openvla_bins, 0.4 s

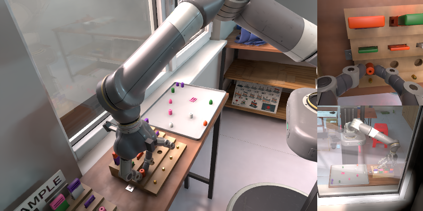R -50 190 621, 11 80 59, 58 -54 61, 12, tips 0 -19 176, 30 115 165, 0 17 178, -30 117 163. Camera 552, -8 -82 -56

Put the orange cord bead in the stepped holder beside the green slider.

128 128 128 128 128 128 23 128 125 128 128 125 132 128 132 129 128 128 128
